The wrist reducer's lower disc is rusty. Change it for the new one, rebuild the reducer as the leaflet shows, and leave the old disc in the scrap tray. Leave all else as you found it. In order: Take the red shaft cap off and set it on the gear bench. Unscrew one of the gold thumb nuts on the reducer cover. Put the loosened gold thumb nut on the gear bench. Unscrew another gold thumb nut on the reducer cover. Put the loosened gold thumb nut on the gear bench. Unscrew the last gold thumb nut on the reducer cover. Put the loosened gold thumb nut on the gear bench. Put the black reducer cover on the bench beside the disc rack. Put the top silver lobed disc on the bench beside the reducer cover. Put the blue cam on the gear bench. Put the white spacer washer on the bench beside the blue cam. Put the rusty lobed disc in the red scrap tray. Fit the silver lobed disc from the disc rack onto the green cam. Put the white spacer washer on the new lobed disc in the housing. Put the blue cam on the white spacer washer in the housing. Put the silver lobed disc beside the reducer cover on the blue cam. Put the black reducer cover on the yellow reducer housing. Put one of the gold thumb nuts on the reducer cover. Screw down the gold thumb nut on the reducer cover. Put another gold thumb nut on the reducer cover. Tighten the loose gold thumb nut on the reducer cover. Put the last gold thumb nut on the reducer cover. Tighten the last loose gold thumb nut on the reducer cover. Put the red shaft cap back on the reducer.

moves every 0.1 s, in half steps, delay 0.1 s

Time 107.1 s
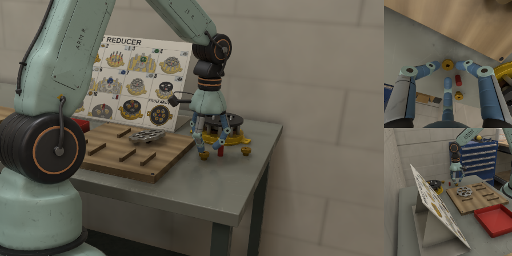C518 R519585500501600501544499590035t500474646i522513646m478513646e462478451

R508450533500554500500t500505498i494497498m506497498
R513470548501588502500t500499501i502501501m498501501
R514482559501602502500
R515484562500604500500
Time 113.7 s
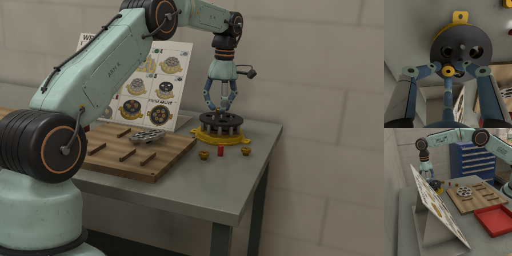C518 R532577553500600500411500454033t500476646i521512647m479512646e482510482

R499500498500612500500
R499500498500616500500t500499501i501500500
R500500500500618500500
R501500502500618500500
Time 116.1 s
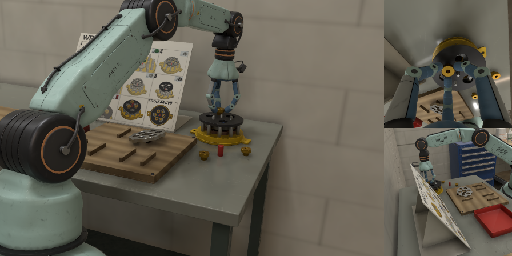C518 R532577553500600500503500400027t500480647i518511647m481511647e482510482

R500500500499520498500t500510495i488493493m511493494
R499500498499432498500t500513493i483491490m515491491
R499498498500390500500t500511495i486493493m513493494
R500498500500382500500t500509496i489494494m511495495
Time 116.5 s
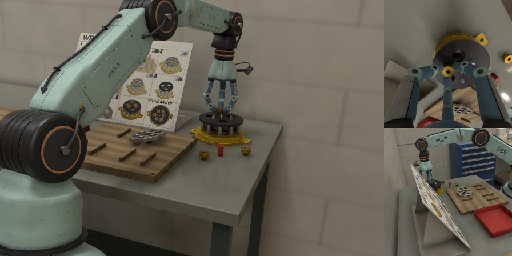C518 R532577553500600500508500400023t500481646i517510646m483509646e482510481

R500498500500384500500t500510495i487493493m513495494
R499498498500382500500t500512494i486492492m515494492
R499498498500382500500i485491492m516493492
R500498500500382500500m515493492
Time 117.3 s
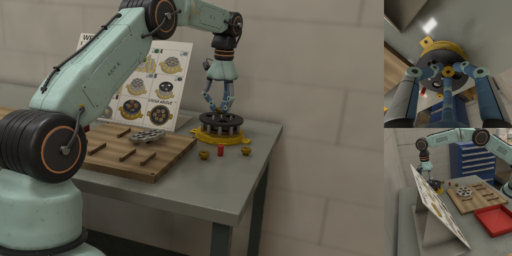C518 R532577553500600501593500538023t500482646i517510646m483509646e482509481

R500498500500384500500
R500498500500384500500
R501498502500382500500
R501498502500384500500
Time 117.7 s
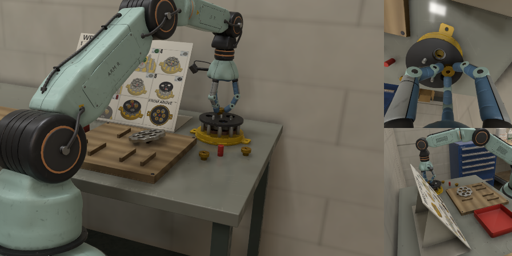C518 R532577553500600501531499595023t500482646i517510646m483509646e482509481

R501498502500380500500
R500498500500382500500
R500498500499382498500m515494493
R499498502499382498500
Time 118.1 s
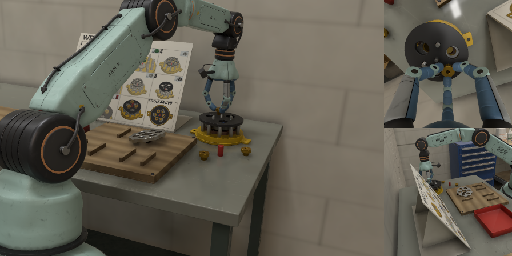C518 R532577552500600500455500589023t500482646i517510646m483509646e482509481

R499498502500382500500
R500498500500382500500
R498498501500382500500
R498498501500382500500t500509496i488493494m512496495
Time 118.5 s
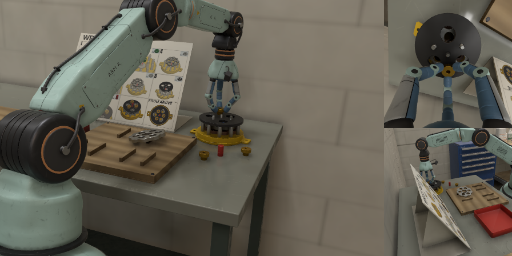C518 R532577553500600500402500522023t500482646i517509646m483509646e482509481

R498498501500382500500t500503499i496498498m504498498
R498498501500390500500t500499500i501501500m499500500
R498498501500432500500t500497500i503502500m497502500
R500500500500476500500t500496500i503502500m497502500
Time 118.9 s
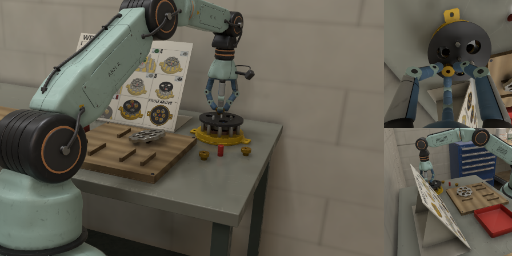C518 R532577553500600500417500444026t500480646i518510646m481509646e482510481

R500500500
Ri502501500
R500500500500508500500t500498500m499501500
R500500500500550500500m499501500
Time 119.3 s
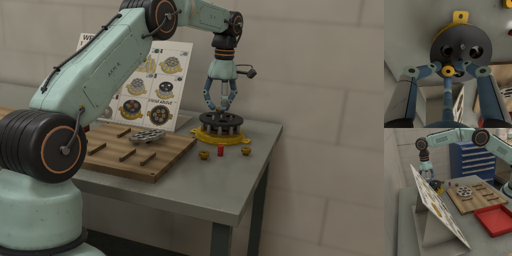C518 R532576553500600500418500442033t500476646i521512646m479511646e482510482

R499500498500594500500
R499500498500612500500m499501500
R500500500500618500500
R501502502500616500500
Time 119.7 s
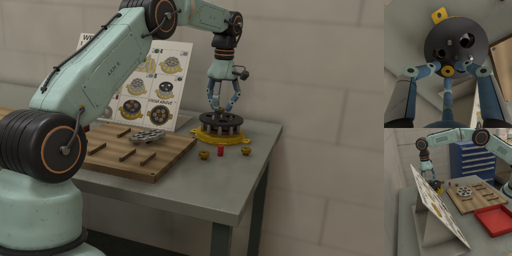C518 R532576553500600501400500505034t500475646i521512646m478512646e482509481

R500502500500616500500
R500500500500616500500
R500500500500618500500
R500500500500618500500
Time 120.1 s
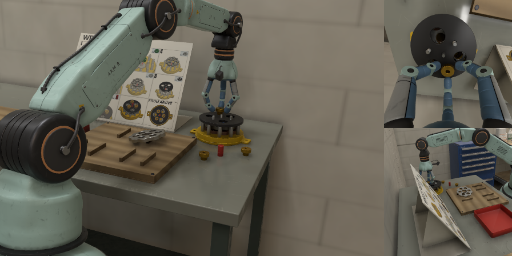C518 R532577553501600500440500580035t500475646i521512646m478512646e482509481

R502500499500618500500
R502500499501616502500
R500500500501618502500
R500500500500616500500
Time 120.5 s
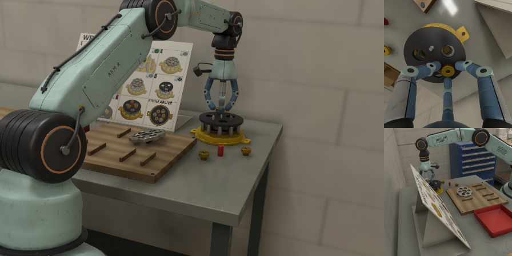C518 R532577553500600500536500593035t500475646i521512646m478512646e482510482

R500500500500616500500
R500500500500616500500
R500500500500616500500
R500500500500616500500
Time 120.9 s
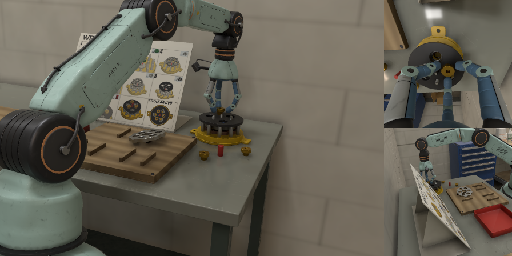C518 R532577553500600500590500543035t500475646i521512646m478512646e482510482

R500500500500616500500
R500500500500616500500
R500500500500618500500
R500500500500616500500
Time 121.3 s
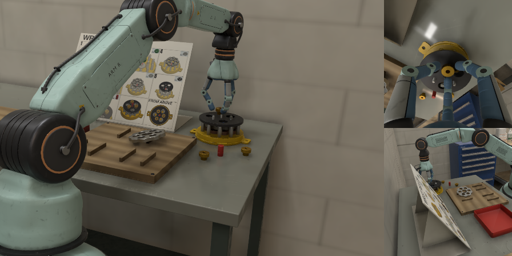C518 R532577553500600500591500458035t500475646i521512646m478512646e482510482

R500500500500618500500t500505500i496498500m504498500
R500500500499618498500
R500500500499616498500t500505500i496498500
R498500501502616499500t500504500i496498500m504498500
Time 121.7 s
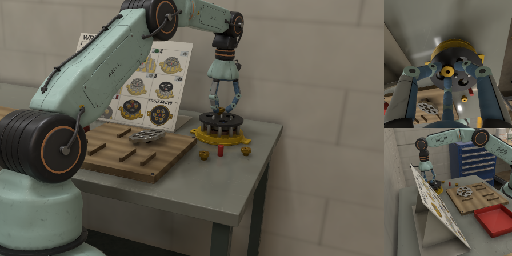C518 R532577553500600500524500403028t500479647i518511646m481511646e482510482

R500500500502600499500t500501500i500500501m504498500
R500500500500520500500t500503499i495498498m503498499
R500500500500432500500t500508496i489494494m508494495
R500500500500390500500t500513494i483491491m514491492
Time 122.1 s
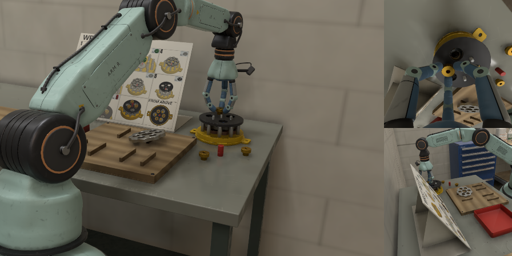C518 R532577553500600501486501401025t500480647i518511647m482510647e482509481

R500500500500382500500t500511495i486491493m514493493
R500498500500382500500t500512494i486490492m515493492
R500498500500384500500
R500498500500384500500
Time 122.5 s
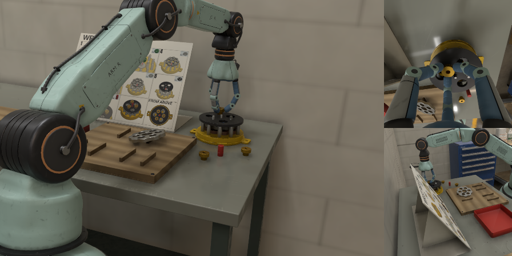C518 R532577553500600501575500434023t500481646i516510646m483509646e482510481

R500498500500382500500
R500498500500384500500
R500498500500382500500
R500498500500382500500
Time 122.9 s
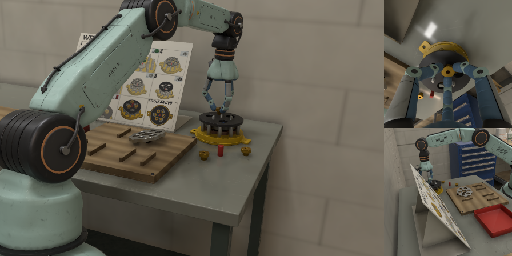C518 R532577553500600500600500505023t500481646i516510646m483509646e482510482

R500498500500382500500
R500498500500382500500
R500498500500382500500
R500498500500382500500
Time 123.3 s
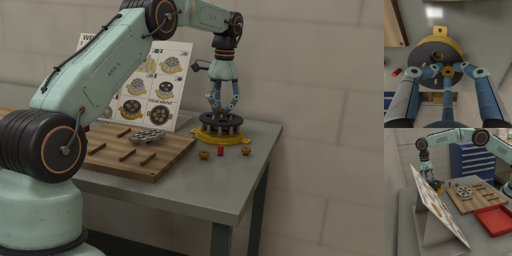C518 R532577553500600500550500586023t500481646i516510646m483509646e482510481

R500498500500382500500
R500498500500384500500
R500498500500384500500
R500498500500384500500
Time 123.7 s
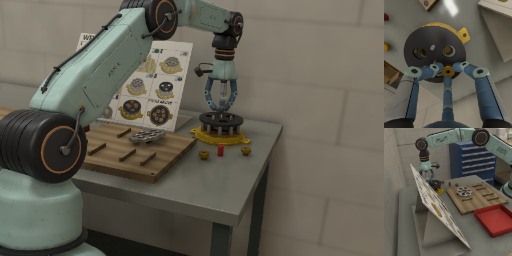C518 R532577553500600500465500594023t500481646i516510646m483509646e482510481

R500498500500382500500
R500498500500384500500
R500498500500384500500
R500498500502384499500
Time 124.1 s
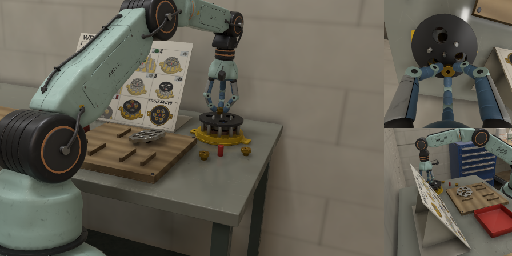C518 R532577553500600500410500543023t500481646i516510646m483509646e482510482

R498498501502382499500t500509496i489492494m512495494
R498498501499384498500t500503499i496497498m504498498
R500498500499390498500t500499500i501501500m499500500
R500500500500430500500t500497500i503502500m497502500
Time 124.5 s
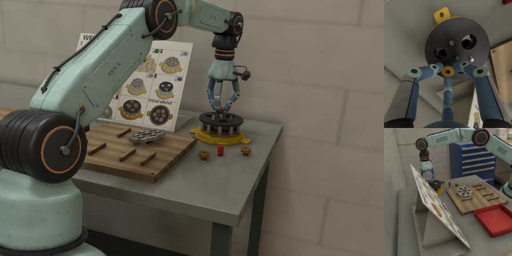C518 R532577553500600500409500458024t500480646i517510646m482510646e482509481

R500500500t500497500i503502500m497502500
hold
R500500500500500500500t500498500i502501500
Rt500498500
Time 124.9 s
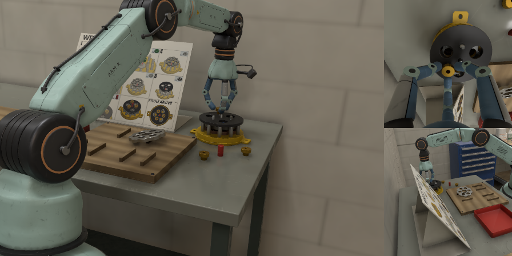C518 R532576553500600500420500440032t500477646i520512646m479512646e482510481

R500500500500508500500t500498500i502500500m499501500
R500500500500550500500
R500500500500594500500
R500502500500612500500
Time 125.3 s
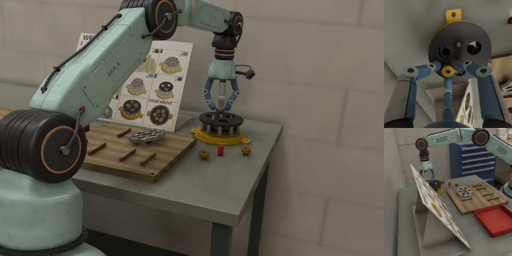C518 R532576553500600501404500473034t500475646i522512646m478512646e482510481

R500502500500614500500
R500500500500616500500
R500500500500618500500
R500500500500616500500
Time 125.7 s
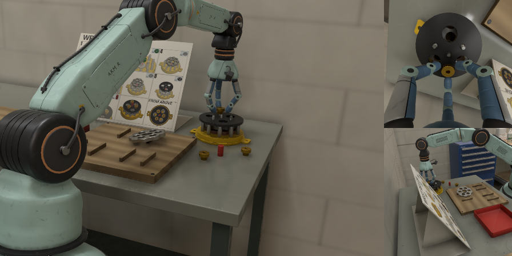C518 R532577553500600500424500565035t500475646i522512646m478512646e482510481

R500500500500616500500
R500500500500618500500
R500500500500616500500
R500500500501616502500
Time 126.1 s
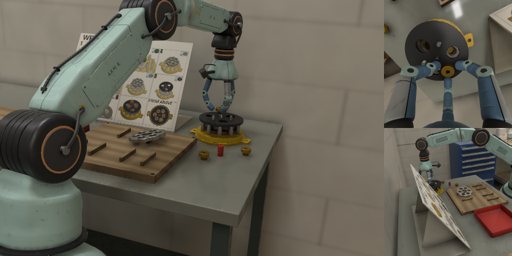C518 R532577553501600500491500600035t500475646i522512646m478512646e482510482

R500500500502618501500
R500500500500616500500
R500500500500616500500
R500502500500618500500
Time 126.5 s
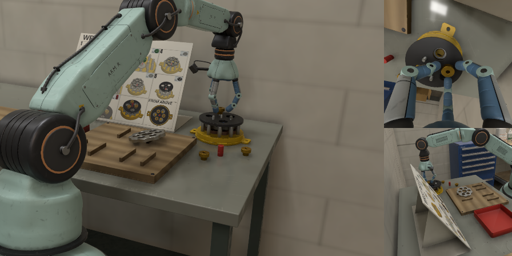C518 R532577553500600500572500570035t500475646i522512646m478512646e482510482

R499500498500616500500
R500500500500618500500
R500500500500616500500
R500500500500616500500
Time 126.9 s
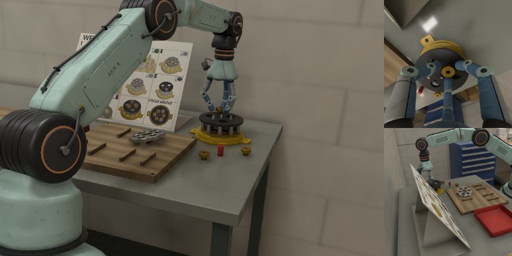C518 R532577553500600500599500488035t500475646i522512646m478512646e482510482

R500500500502616499500
R500500500502618499500
R500498500500616500500t500504500i496498500m503498500
R500500500500616500500
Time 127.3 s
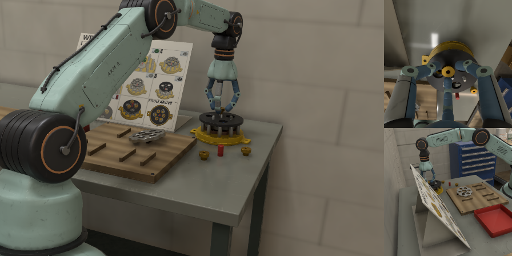C518 R532577553500600501554500416033t500476646i522512646m479512646e482509481

R500502500500614500500t500504500i496498500
R500500500500616500500t500504500i496498500m503498500
R500500500500602500500t500504500i496498500m503498500
R500500500500520500500t500499500i500501500m503498501
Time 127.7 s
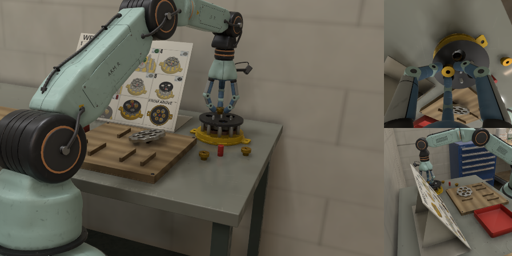C518 R532577553500600500473501404026t500480647i518510647m482510646e482510481

R500500500500430500500t500503499i495498498m503498499
R500500500500392500500t500509496i489494494m509495495
R500500500500386500500t500514494i484489491m515493491
R500500500500384500500i485488491m515493492
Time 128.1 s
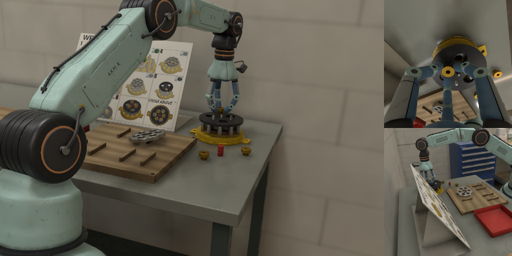C518 R532577553500600500539500408023t500481646i516511646m483509646e482510481

R500498500500382500500
R500498500500384500500
R500498500500384500500m515494492
R500498500500382500500
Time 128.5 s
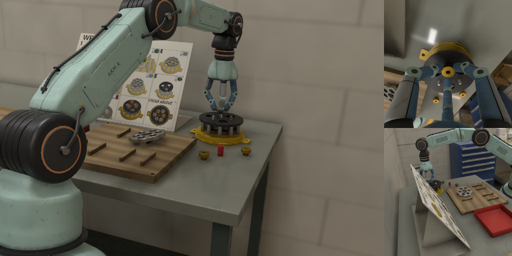C518 R532577553500600500596500472023t500481646i516511646m483509646e482509481

R500498500500382500500
R500498500500384500500
R500498500500382500500i486487491
R500498500500382500500
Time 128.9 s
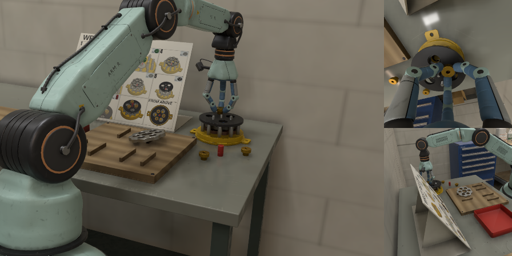C518 R532577553500600501575500566023t500481646i517510646m483509646e482509481

R500498500500384500500
R498498501500384500500
R498498501499382498500
R498498501499382498500
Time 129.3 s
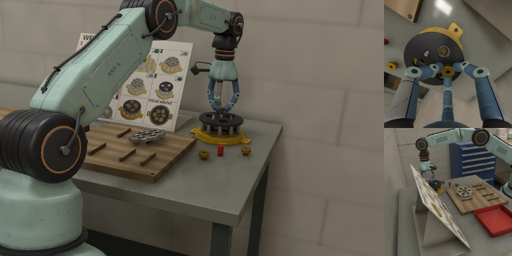C518 R532577553500600501509499600023t500481646i517510646m484509646e482509481

R498498501500382500500
R500498500500382500500
R500498500500382500500
R499498498500382500500
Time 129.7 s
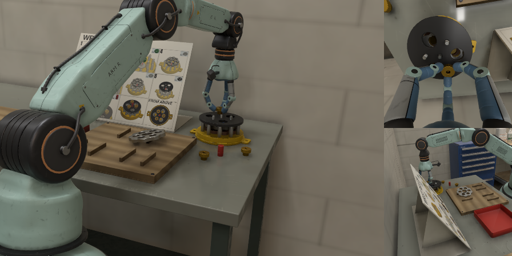C518 R532577553500600501429500570023t500481646i517510646m484509646e482510481

R499498498500382500500i486487491m515495492
R500498500499382498500
R500498500499384498500t500509496i489490494m511496495
R499498498500382500500t500503499i496497499m503498499
